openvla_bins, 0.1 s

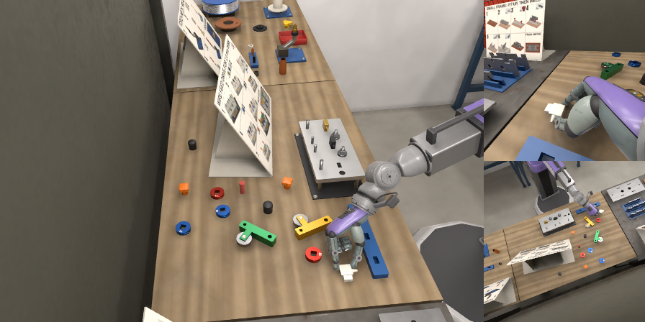R 245 244 941, 8 100 1, -100 8 -3, 6, tips 16 30 122, 15 70 123, 7 33 79, -8 29 71, -17 31 63. Base. Camera 834, -5 -74 -67

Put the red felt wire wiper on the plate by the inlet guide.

128 127 127 128 128 128 0 128 128 128 128 128 128 128 128 128 128 128 128 128 128 128 128 128 128
